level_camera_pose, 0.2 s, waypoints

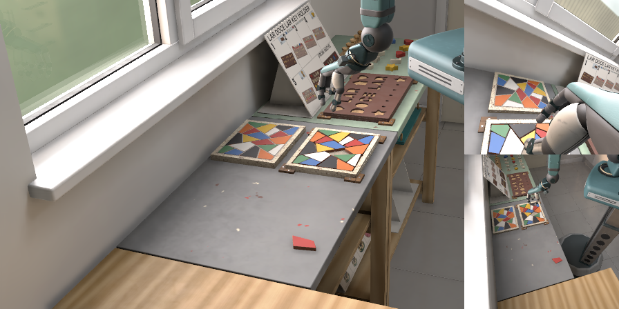R 198 683 1655, -22 97 -9, -49 -3 87, 17, tips 15 23 124, 16 66 124, 7 43 73. Base. Camera 866, -4 44 90, 100 8 0
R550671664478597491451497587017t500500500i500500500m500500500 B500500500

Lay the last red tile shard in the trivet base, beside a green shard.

R546674653482598492439495579005t500505499i500499499
